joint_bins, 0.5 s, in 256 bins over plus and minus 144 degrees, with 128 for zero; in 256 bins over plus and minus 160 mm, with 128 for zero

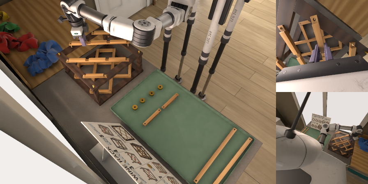R joints -17 105 85 94 74 94 -33, 690 -274 192, 0 1 -100, -70 -71 0, 15. Torso joints 686. Base. Camera 1024 527 934, -35 -41 -84, -72 70 -4

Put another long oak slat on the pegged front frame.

128 128 128 128 128 128 128 0 128 128 128 128
